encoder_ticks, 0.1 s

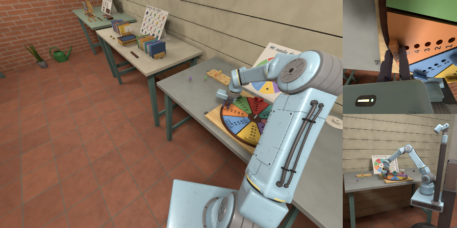R joints 19 38 23 96 -34 58 -164, 595 -35 899, 0 0 -100, -34 -94 0, 15. Torso joints 463. Base. Camera 17 197 1448, 64 11 -76, 16 -99 0
2269,2483,2315,3140,1656,2711,184,15,463,0,0,2048

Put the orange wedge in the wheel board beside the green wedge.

2268,2483,2315,3139,1656,2711,184,26,463,0,0,2048
